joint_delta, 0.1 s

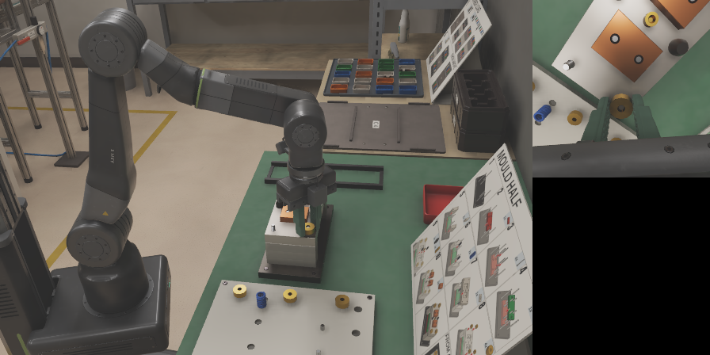R joints 8 23 84 0 73 -124, 498 -129 97, 0 0 -100, 90 43 0, 26. Torso joints 354. Camera 349 -964 742, 7 85 -53, 99 -13 -7

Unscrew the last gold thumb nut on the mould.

R499498502497496207474
